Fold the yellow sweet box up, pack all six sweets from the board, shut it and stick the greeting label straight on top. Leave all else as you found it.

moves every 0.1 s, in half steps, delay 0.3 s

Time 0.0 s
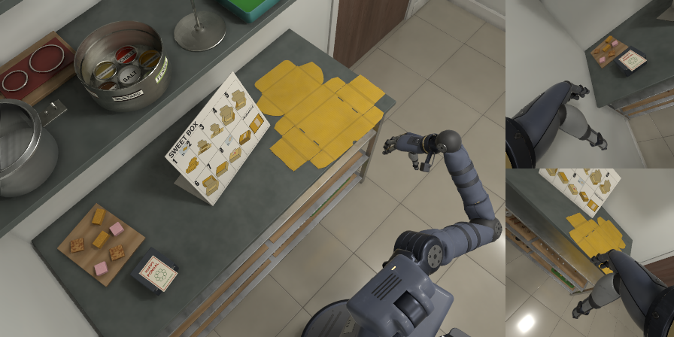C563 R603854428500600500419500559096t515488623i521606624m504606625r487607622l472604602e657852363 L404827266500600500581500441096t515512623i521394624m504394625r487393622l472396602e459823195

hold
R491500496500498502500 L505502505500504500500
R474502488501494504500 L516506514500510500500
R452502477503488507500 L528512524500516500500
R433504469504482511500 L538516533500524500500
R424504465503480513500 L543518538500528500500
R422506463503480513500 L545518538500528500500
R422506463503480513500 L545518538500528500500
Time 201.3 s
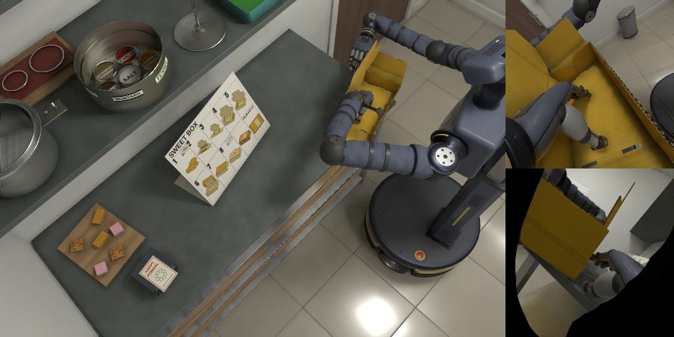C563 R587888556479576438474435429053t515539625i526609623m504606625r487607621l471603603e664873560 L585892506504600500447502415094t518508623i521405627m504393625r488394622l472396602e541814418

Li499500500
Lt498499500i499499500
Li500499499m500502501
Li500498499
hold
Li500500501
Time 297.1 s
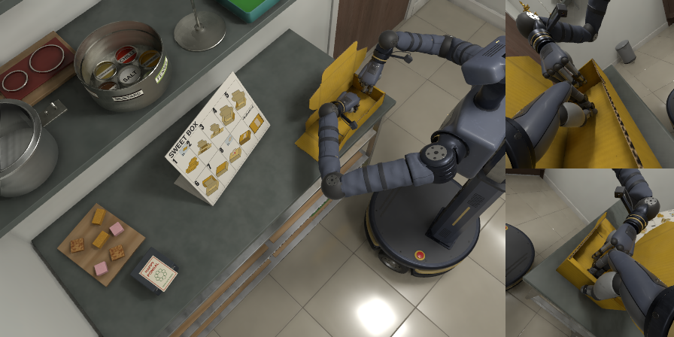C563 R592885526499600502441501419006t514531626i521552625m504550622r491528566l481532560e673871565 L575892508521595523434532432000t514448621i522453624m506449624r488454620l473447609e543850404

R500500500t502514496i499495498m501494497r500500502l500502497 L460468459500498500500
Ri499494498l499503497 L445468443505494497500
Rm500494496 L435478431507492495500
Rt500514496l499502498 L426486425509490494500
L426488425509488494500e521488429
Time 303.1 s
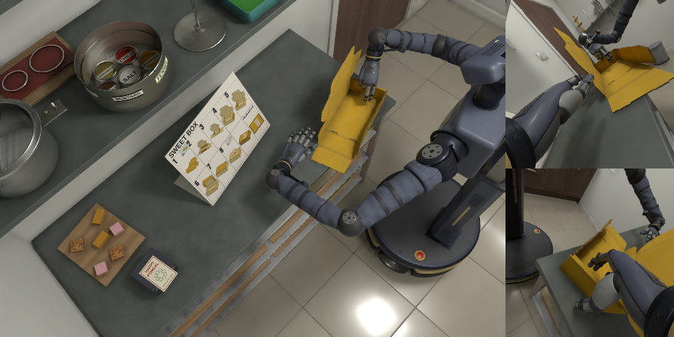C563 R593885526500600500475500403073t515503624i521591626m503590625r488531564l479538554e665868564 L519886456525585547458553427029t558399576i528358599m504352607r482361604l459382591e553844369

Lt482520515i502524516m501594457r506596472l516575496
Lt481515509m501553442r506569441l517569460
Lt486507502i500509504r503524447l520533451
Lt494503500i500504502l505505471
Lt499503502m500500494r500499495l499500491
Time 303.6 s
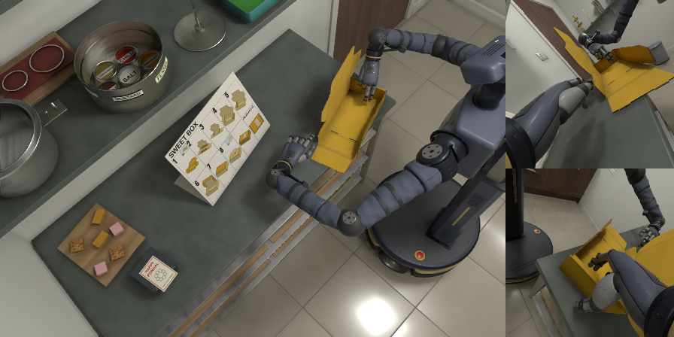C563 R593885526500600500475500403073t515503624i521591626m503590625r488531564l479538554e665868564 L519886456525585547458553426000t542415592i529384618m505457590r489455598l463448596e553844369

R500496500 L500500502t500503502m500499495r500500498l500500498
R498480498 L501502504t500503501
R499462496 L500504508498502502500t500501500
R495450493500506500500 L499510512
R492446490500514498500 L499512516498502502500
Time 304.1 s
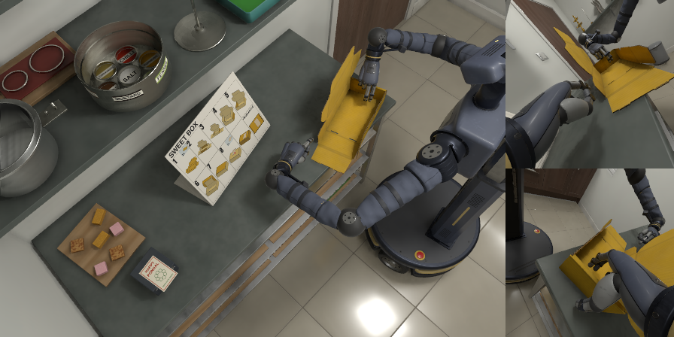C563 R593884526500600500474500403073t515503624i521591626m503590625r488531564l479538554e665868564 L519886456525585547458553427000t533421595i529390621m506460564r491463559l478463555e553845369

R487452483500522500500 L498514518498502502500t499500500
R483466474500524500500 L498514518498502502500
R471486455500516500500 L498514518498502502500
R460504438 L499512516
R465536445 L503514513e496500511
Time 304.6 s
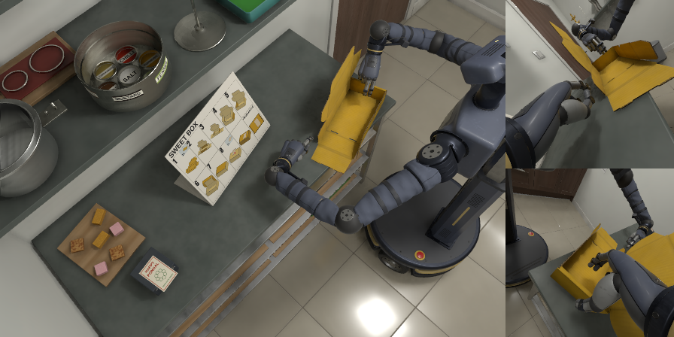C563 R590871522500600500461500408073t515503624i521591626m503590625r488531564l479538554e660863565 L519890461525586544456551426000t533422595i529390621m506459564r491463559l478463555e551847373

R477566462 L508514512
R490582481 L513512515
R498582491 L515512517
R498562498 L511512515
R500540500 L510514512
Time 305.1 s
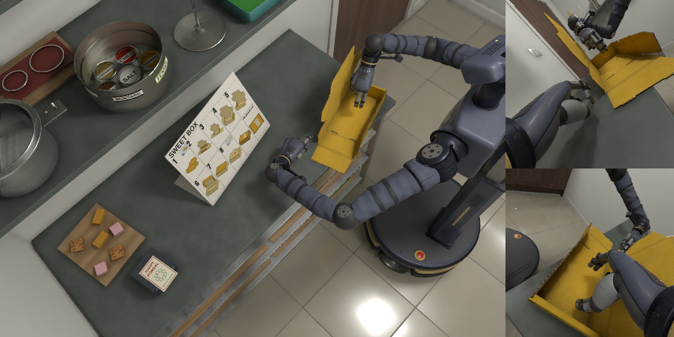C563 R582882510501600500459500409073t515503624i521591626m503590625r488531564l479538554e655868559 L520893465525586544455550426000t532422595i529390621m506459564r491463559l478463555e550848376

R500522500 L510512508
R500514500 L509508506
R500512502m501501501 L503504503
Rt500501501m501503501
Rt499501501i501501499m501504502
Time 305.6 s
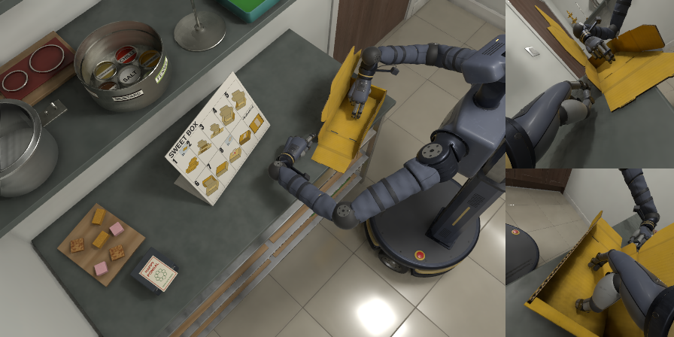C563 R582892510499600499459499409073t515502624i521590626m504590625r488531564l479538554e658873557 L523896468525586544455550426000t532422595i529390621m506459564r491463559l478463555e550849377

Rm501505502
Rt497502501
Ri499500500m500506502
Rt496501500m499507501 L498500502
hold
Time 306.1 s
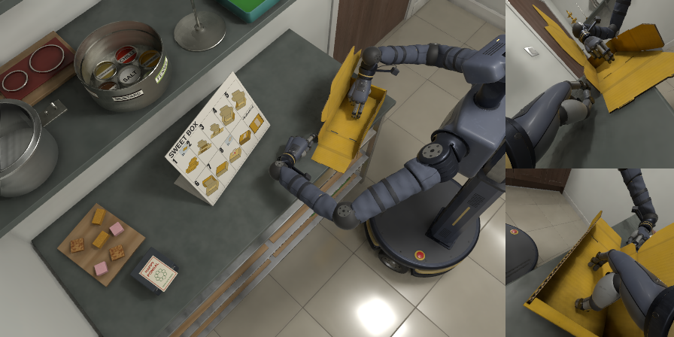C563 R582892510499600499459499409073t516503625i522591625m505590626r488531564l479538554e658872557 L523896468525586544455550426000t532422595i529390621m506459564r491463559l478463555e550849377

hold
L498502502
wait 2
L505500497
L514500491498500500500
L526498483496496501500
L533498480494492501500
L537496481494490501500
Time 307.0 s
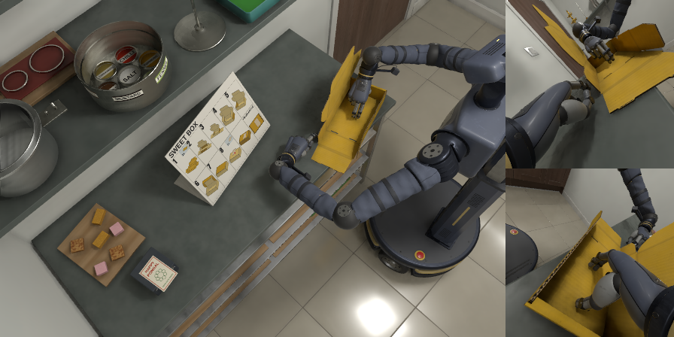C563 R582892510499600499459499409072t515504625i521591625m504590626r488531564l479538554e658873557 L524896467525586544455550426000t532422595i529390621m506459564r491463559l478463555e551849375

L538496484494488501500
L541496488492486500500
L542496495492486500500
L543496501492488500500
L542496505492488500500
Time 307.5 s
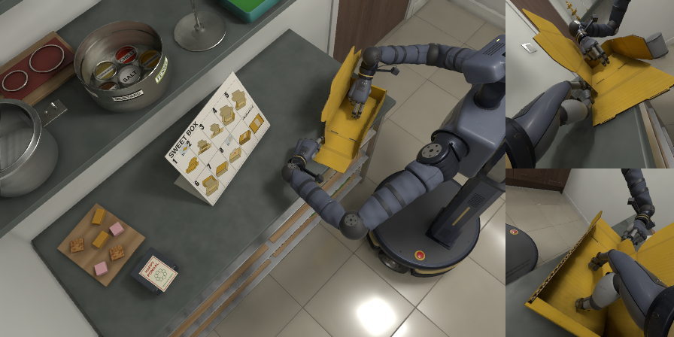C563 R582892510499600499459499409072t515504625i521591625m504590626r488531564l479538554e658873557 L533895462520589540461545420000t532422595i528390622m506459564r491463559l478463555e556843363

L541496511492486500500
L539496517492484500500i501500499
L536496524494484501500
L533498529494484499500i501499499
L527498534494484499500i501500500
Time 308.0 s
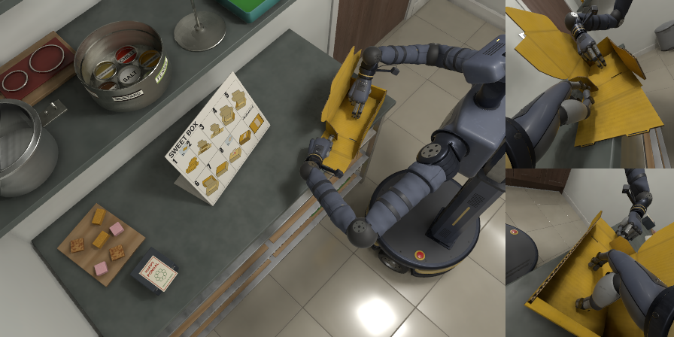C563 R582892510499600499459499409072t515503625i521591625m504590626r488531564l479538554e658873557 L545894463515592535473538412000t532422595i528391622m506459564r491463559l478463555e560837357

L523498538494484499500
L514498540494482499500
L507500542497482497500e478500526
L500498537497484497500i500498500
L497498526496488499500
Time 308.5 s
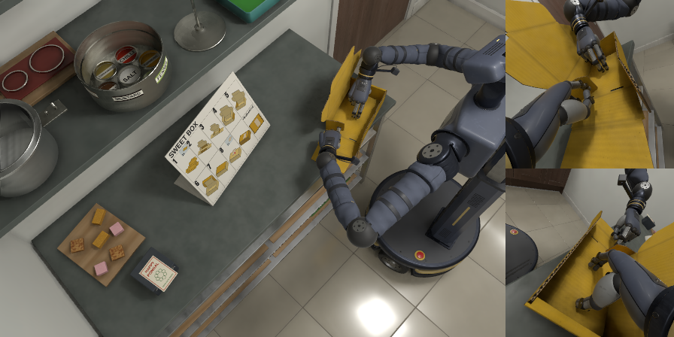C563 R582892510499600499459499409072t515503625i521591625m504590626r488531564l479538554e658873557 L553893471510594532487533406000t532422595i529392622m506459564r491463559l478463555e558838360

L497500514i500497499
Li499497499
Li499496499
hold
hold
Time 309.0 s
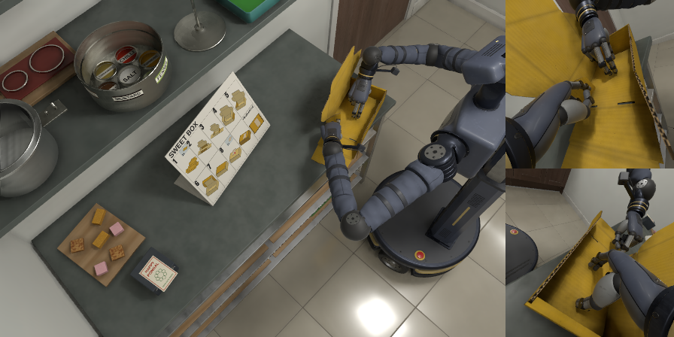C563 R582892510499600499459499409072t515504625i521591625m504590626r488531564l479538554e658873557 L553893478507595530497530405000t532422595i529391621m506459564r491463559l478463555e554838364

hold
hold
L498502489502504500500i500500499
L498502473504512501500
L491504455506518501500
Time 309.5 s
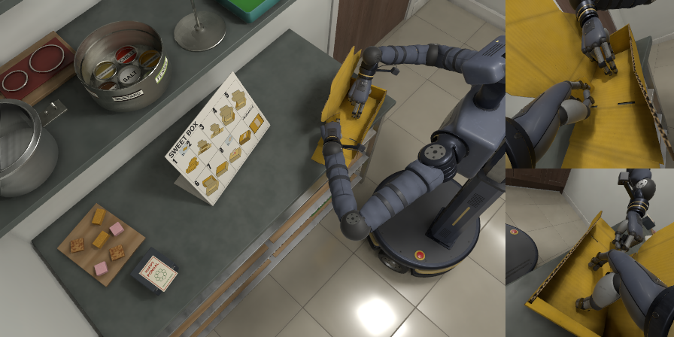C563 R582892510499600499459499409072t515504625i521591625m504590626r488531564l479538554e658873557 L553893478507595530497530405000t532422595i529388621m506459564r491463559l478463555e554838364

L483506445506522501500
L480506442506522501500
L483506443506518499500i500501501
L496504444508504502500
L508504442510492502500
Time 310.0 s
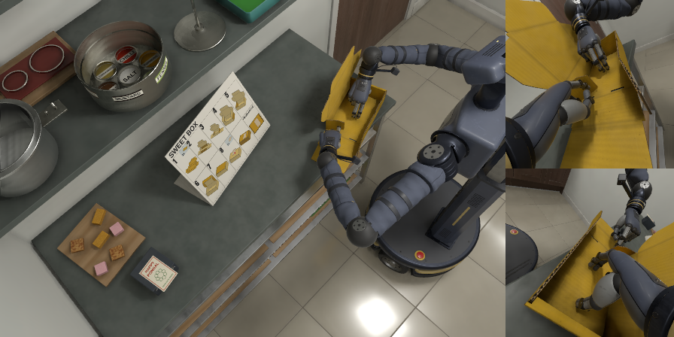C563 R582892510499600499459499409072t515504625i521591625m504590626r488531564l479538554e658873557 L551893467511594533481535408000t532422595i529389620m506459564r491463559l478463555e560836356

L517504440510486502500
L516504442508486502500
L512504453506488501500
L508504465504492501500
L506504471504494501500
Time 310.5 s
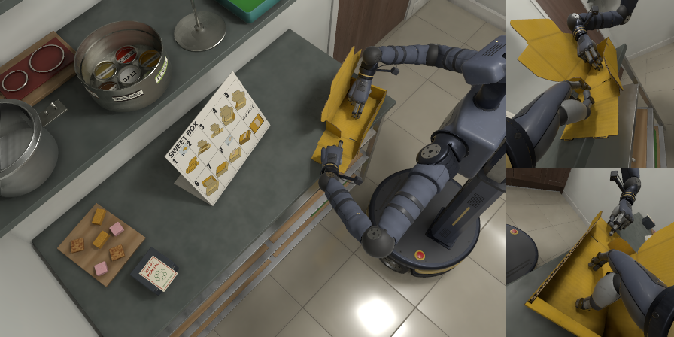C563 R582892510499600499459499409072t514504625i521591625m504591626r488531564l479538554e658873557 L553894451507591541485542410000t532422595i529390621m506459564r491463559l478463555e570826345

L506504471504494501500
L514502464504496501500
L524502454502498500500
L529502451e560498468
L534500454e564504471
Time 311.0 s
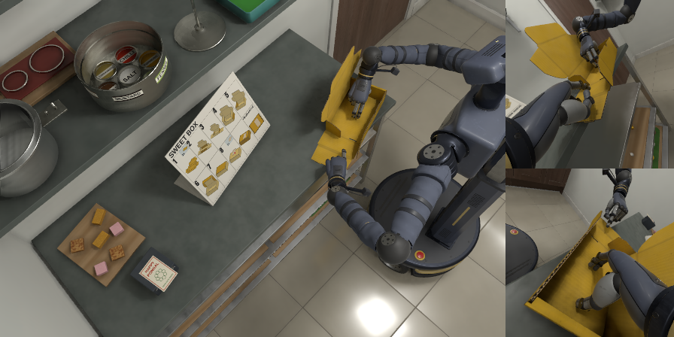C563 R582892510499600499459499409072t515504625i521591625m504591626r488531564l479538554e658873557 L555894442503589545491545411000t532422595i529390621m506459564r491463559l478463555e580823339

L542502468
L548504484e549504480
Rt501499499m500501499 L545506510e527514489
Rt502501499 L536504532e502520498
Rt503503499m500501499 L525504538
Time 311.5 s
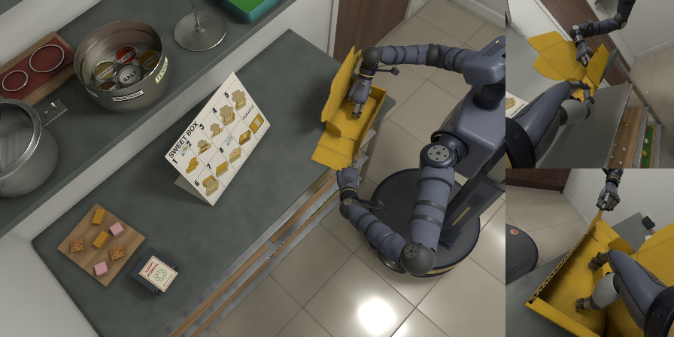C563 R582892510499600499459499409072t514504625i521591625m504591626r488531564l479538554e658873557 L566895432503589545491546411000t532422595i529390621m506459564r491463559l478463555e595823332

Rm500502500 L513502534
R502510502t503503500i500499501m500503501 L506500520
Rt502500500m500503502 L503500507
hold
Rt498499501m499500501
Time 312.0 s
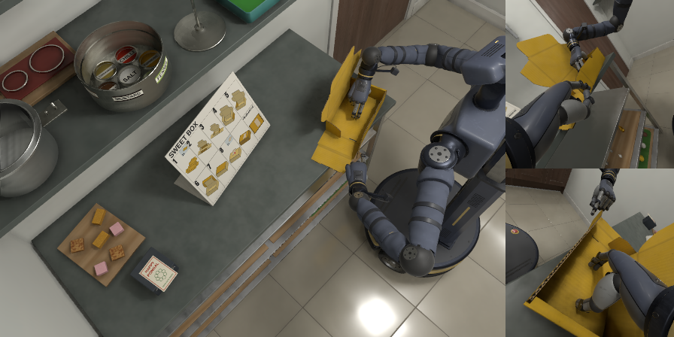C563 R582892510500600500459500409073t515503624i521592625m504591624r488531564l479538554e657873557 L572895439503589545491545411000t532422595i529390621m506459564r491463559l478463555e592826333

Rt497499502i501498500m499500502 L498500502
Rt496499502m499501502 L492502507
Rt496498501i500500499 L485502513
Rt496498499i500501500m500504501 L474500517498502500500
Rm501505500 L462498516496504499500
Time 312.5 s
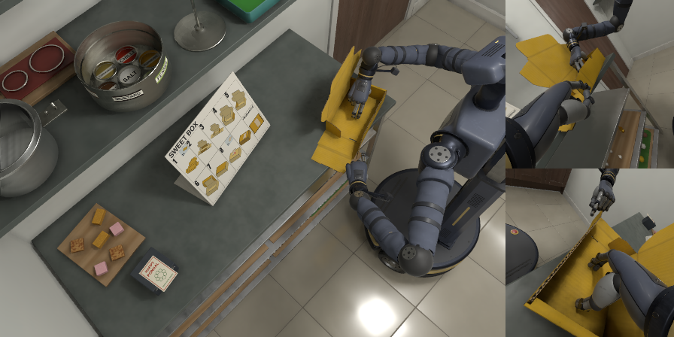C563 R582892509499600500459499409071t515503626i522589626m503589626r488531564l479538554e657873557 L572895440503589545491546411000t532422595i529390621m506459564r491463559l478463555e592826333

L459498520494506501500
L460498524494508501500
L465496529494508501500i499501500
L469496532494508501500
L472496537493510503500
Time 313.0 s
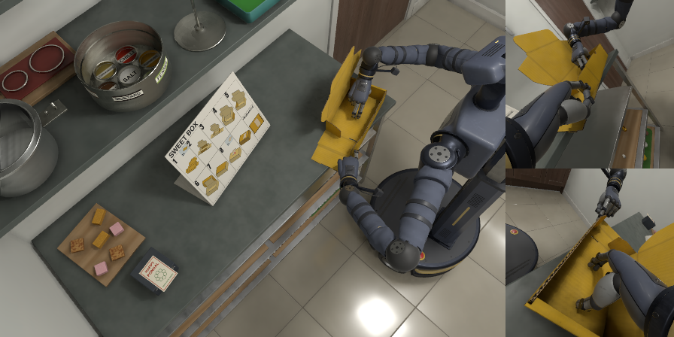C563 R582892510499600500459499409073t514502625i521590626m504590625r488531564l479538554e658873557 L563895444505591542487542410000t532422595i530390621m506459564r491463559l478463555e581827338

L477496540491510502500
L486496544491510502500i498499500
L495496544494510501500
L501496543496510501500i499498500
L505498544496510501500e461500537
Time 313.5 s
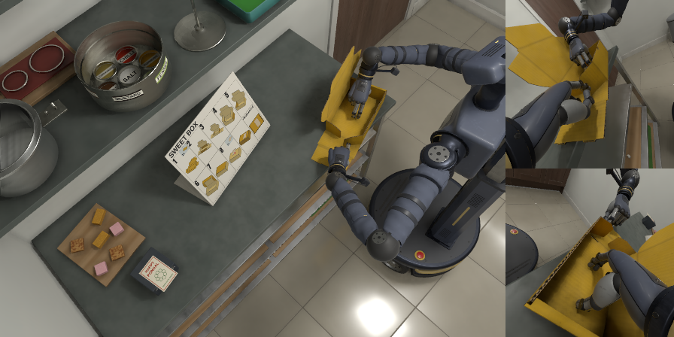C563 R582892510499600500459499409073t514502625i521590626m504590625r488531564l479538554e658873557 L558894454507593535477536409000t532422595i529391622m506459564r491463559l478463555e569829347

L514498542498510502500
R500512502500500498500 L520500539498512502500i500497499
Rt502499500m500501500 L528500533498512502500i501497499
Rt503498500 L531500527498512502500i501497498
Rt504498500m499502501 L529500518498510500500i502497498
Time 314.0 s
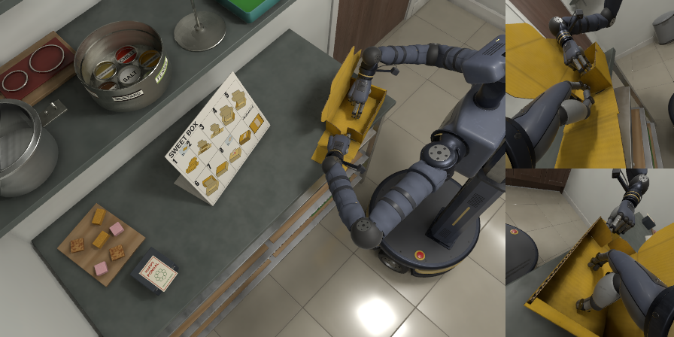C563 R582892510499600500459500409074t513502625i521590626m504590625r488531564l479538554e658873557 L560893465510595531468532411000t532422595i527390622m506459564r491463559l478463555e559830356

Rt505499500i499501500m499503501 L524500511498506500500i501498499
Rt505499500i498501499m498504502 L513500505500504500500i501500500
Rt505499500m498505502
R502512502t499500500i501500500m500501500 Li501501500
Rt495500499m500502500 Li501501500
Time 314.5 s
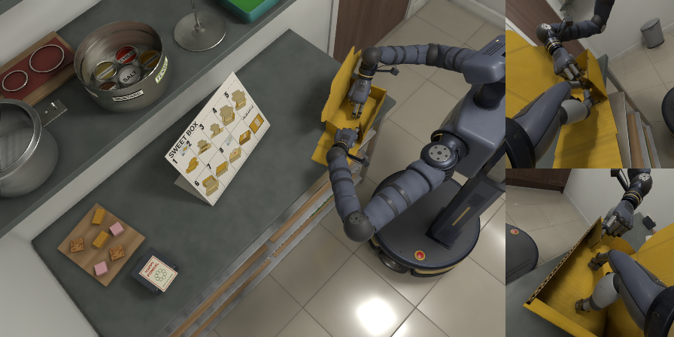C563 R582892510499600500459499409075t516500625i521591625m504590625r488531564l479538554e658873557 L567893469511595529461531413000t532422595i529388621m506459564r491463559l478463555e556831360

Rt493500499 Li501501500
Rt491500499m500503501 L494500499500498500500i501501500
Rt493502499i499499500 L486500497500496500500
Rt495503499m501504502 L477502491500492500500i500501501
L472502486502492498500i500502501
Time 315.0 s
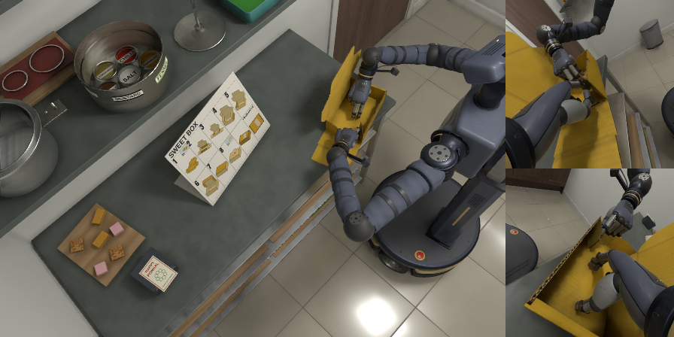C563 R582892510499600499459499409077t513499624i522591625m504590625r488531564l479538554e658873557 L567893469511595529461531413000t532422595i529390621m506459564r491463559l478463555e556831360

L472502480502492498500i500501501
Rt505500500m499500501 L474500476502490500500
Rt507499501m498500501 L479500473502490500500i500499500
Rt511499501i500501500m497501501 L482500472502492498500
Rt512501500 L482502472500492498500i500499499
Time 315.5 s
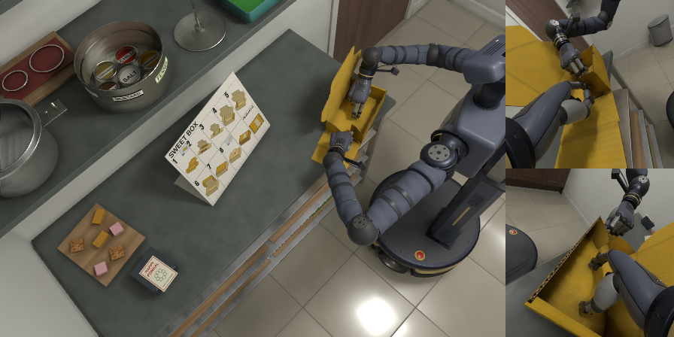C563 R582892510499600499459498409074t509502623i521590625m505591625r488531564l479538554e658873557 L560893465509595531468533411000t532422595i529391622m506459564r491463559l478463555e560830356

Rt511502500m498502501 L481502475500494500500
Rm499503501 L472502486500496498500
Rt500501500m500504501 L460504498501498496500
Rt496501500m501505501 L457504511502500492500
L461504520502500492500
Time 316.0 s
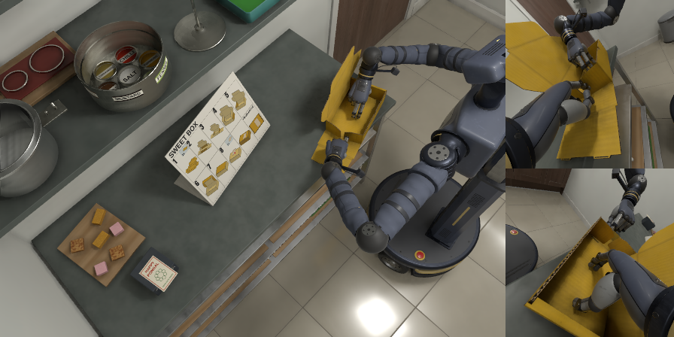C563 R582892510499600499459499409073t522502624i521591625m503590625r488531564l479538554e658873557 L555893458508594533474534410000t532422595i529390621m506459564r491463559l478463555e564829351

Rm501505501 L479502524501498494500
Rm501505502 L498502526498496498500
L504500519
L502500509
Rm499500500 L494500491502500500500
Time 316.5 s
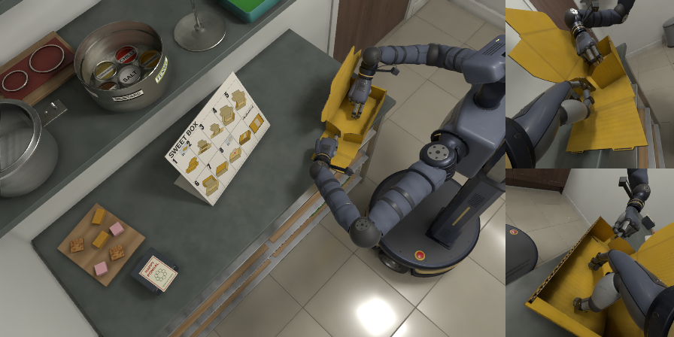C563 R582892510499600499459499409073t519503624i521591625m504591625r488531564l479538554e658873557 L548894463513593534477536409000t532422595i529390621m506459564r491463559l478463555e559831356

Rm498500499 L490498469502502500500
L492484449
Rm498500500 L501470439
Ri501500500 L505470446
Ri501499500m499501502 L505476458
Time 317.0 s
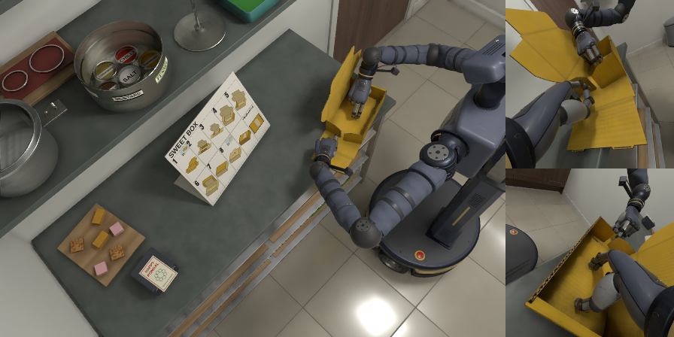C563 R582892510499600500459499409073t518503624i521591625m504590624r488531564l479538554e658873557 L547892458512593534477536410000t532422595i529390621m506459564r491463559l478463555e563830353

Ri502499501m500501502 L501488478
L499496494
Ri499500500m502501501
Rm502502501
Ri497501498m502502501
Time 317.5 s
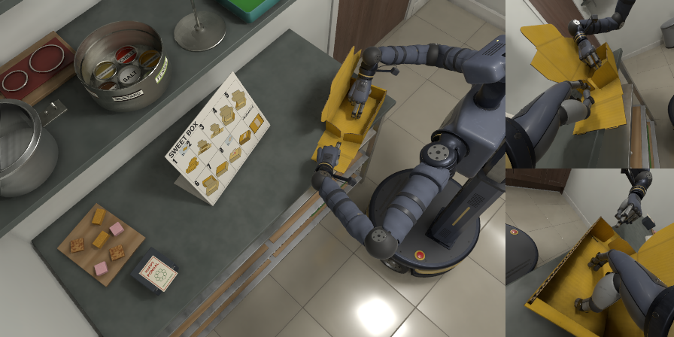C563 R582892510499600499459499409073t518503624i522590626m503590625r488531564l479538554e658873557 L548887449512593534477536410000t532422595i529390621m506459564r491463559l478463555e570827346

Ri499501499m502503501 L498502500
Ri501500500
Rm501503501
L500500500
hold
Le500504500
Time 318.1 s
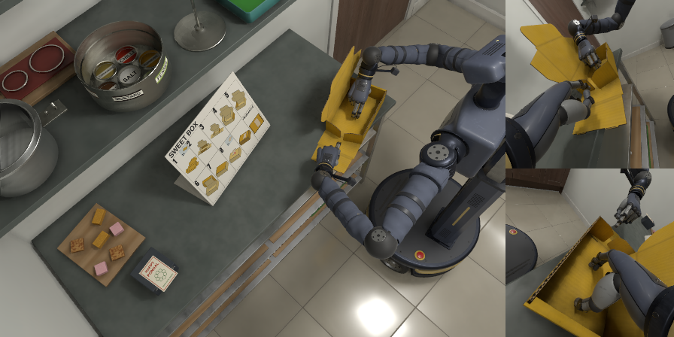C563 R582892510499600499458499409073t519503624i521591625m505591625r488531564l479538554e658873557 L548887449513593534477536410000t532422595i529390621m506459564r491463559l478463555e570827346

hold
Le498502502
Le500500500
Le500502500
Le500502500
Le500500502
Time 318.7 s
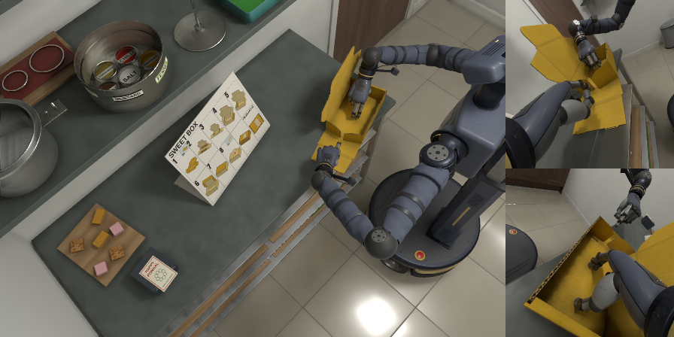C563 R582892510499600499458499409072t519503624i521590625m505591625r488531564l479538554e658873557 L548887449513593534477536410000t532422595i529390621m506459564r491463559l478463555e570827346

Le498500502
Le498500502
Le500500502
Le500500502
Le498500502
Le498500502
Le500502500
Le500502500
hold
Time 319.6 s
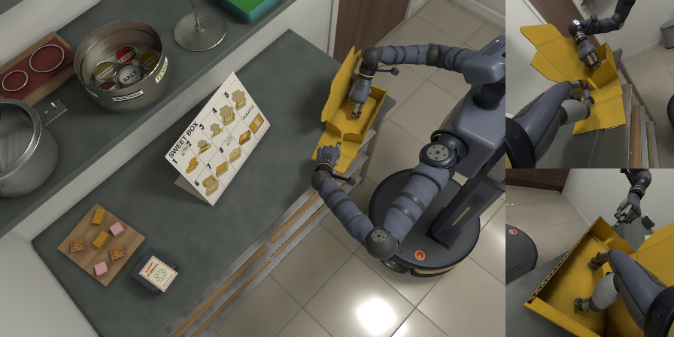C563 R582892510499600499458499409072t519503624i521590625m505591625r488531564l479538554e658873557 L548887449513593534477536410000t532422595i529390621m506459564r491463559l478463555e570827346

hold
L492500500502506498500
L484498499507512497500
L476496499511518496500
L469496500513524495500
L465494499515526495500
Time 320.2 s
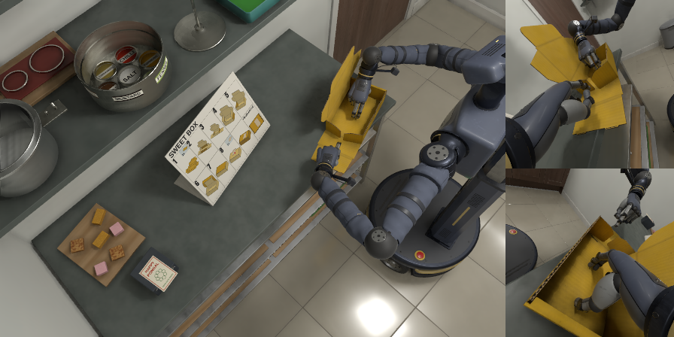C563 R582892510499600499458499409072t518503624i521590625m505591625r488531564l479538554e658873557 L547887448514593535474538411000t532422595i529390621m506459564r491463559l478463555e568828347

L466494497515526495500
L468494497515524495500
L467494499515524495500
L473494500513520497500
L482498500509514498500
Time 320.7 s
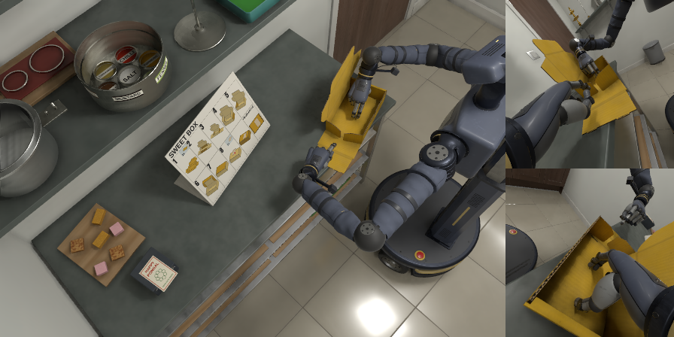C563 R582892510499600499458499409072t519503624i521590625m505591625r488531564l479538554e658873557 L540885448527586543458550424000t532422595i529390621m506459564r491463559l478463555e560831355

L492500500504508499500
hold
L498500502
hold
hold
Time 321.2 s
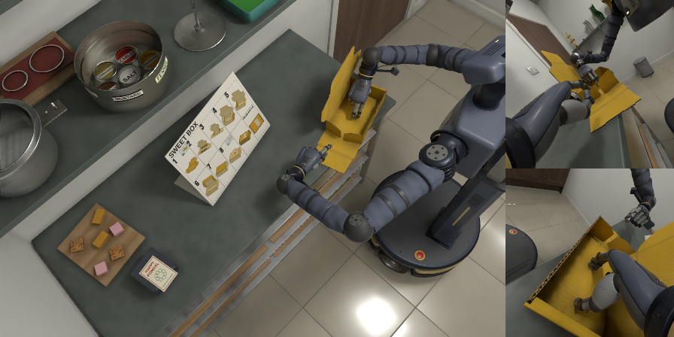C563 R582892510499600499458499409072t519503624i521590625m505591625r488531564l479538554e658873557 L535883448535582546450558436000t532422595i529390621m506459564r491463559l478463555e556834361

hold
Le502514498
Le505524497
L500502500e507524495
Le504522499
Rm499500500 Le507522497
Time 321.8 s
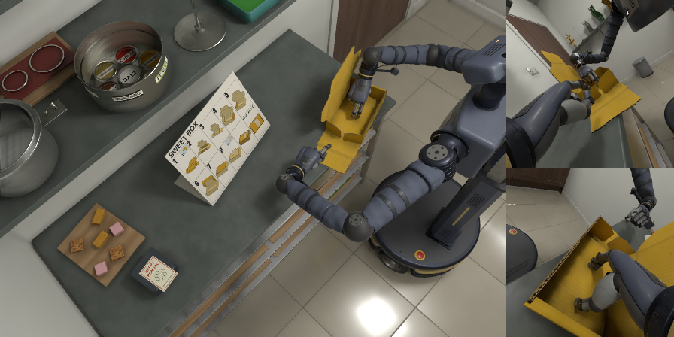C563 R582892510499600499458499409072t519503624i521590625m505591625r488531564l479538554e658873557 L535883448534582546450558435000t532422595i529390621m506459564r491463559l478463555e556836361

Rm498500501 Le506524499
Rm497500501 Le506526499
L500502500e506526499
Le508530502
Rm500501502 Le508532502
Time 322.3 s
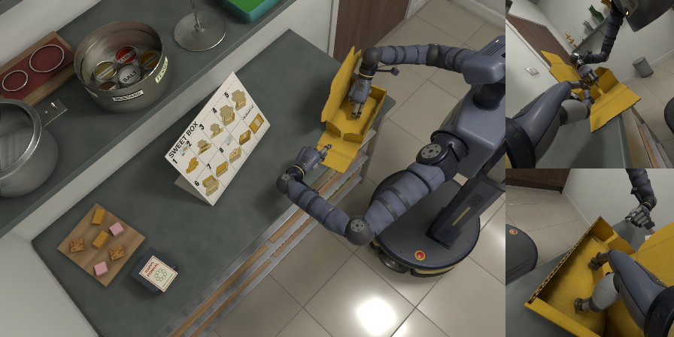C563 R582892510499600499459499409073t518503624i521590625m504590625r488531564l479538554e658873557 L535883448534582546450558435000t532422595i529390621m506459564r491463559l478463555e558842360

Le507536506
Rm501501500 Le509538506
Rm502501500 Le512550511
Rm502502500 Le514552513
Rm502502501 Le511550515
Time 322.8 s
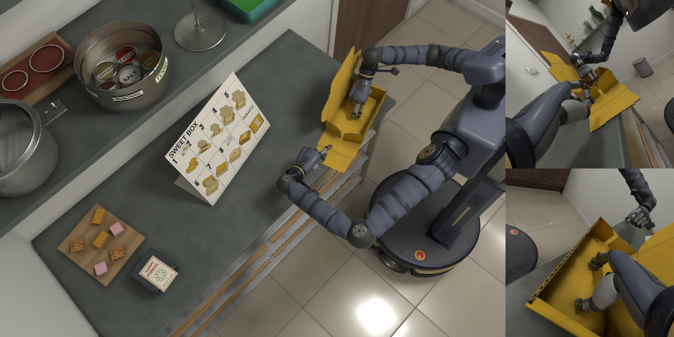C563 R582892510499600499459499409072t518503624i521590625m503590625r488531564l479538554e658873557 L535883448534582546450558436000t532422595i529390621m506459564r491463559l478463555e560850361

Le512552519
Rm501502502 L500500502e513556525
Le514556532
Rm500502503 Le513552534
hold
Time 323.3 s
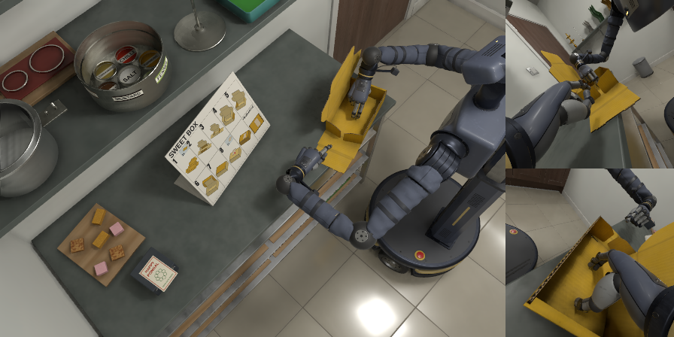C563 R582892510499600499458499409072t519503624i521590625m505591625r488531564l479538554e658873557 L535883448534582546450558435000t532422595i529390621m506459564r491463559l478463555e564865365

R502512500m499501500
Rm498501499
Rm498502498
hold
Rm499503500 Lt492506508i492506503m500501507r500501508l501500506
